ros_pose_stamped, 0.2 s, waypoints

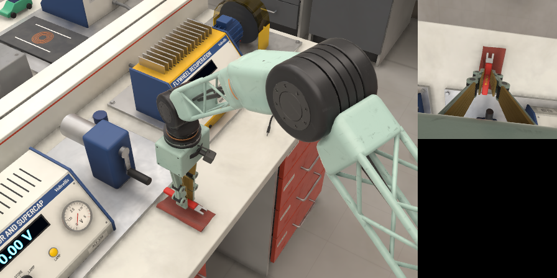R 928 -299 48, 4 0 -100, 1 100 0, 19. Camera 353 375 1130, 42 -58 -70, -83 -56 -3
pose: {position: {x: 0.9285, y: -0.2992, z: 0.0485}, orientation: {x: 0.006, y: 1.000, z: -0.002, w: 0.022}}
gripper: {position: 0.0189}

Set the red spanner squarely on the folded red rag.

pose: {position: {x: 0.9157, y: -0.2985, z: 0.0354}, orientation: {x: 0.006, y: 1.000, z: 0.001, w: 0.000}}
gripper: {position: 0.0085}
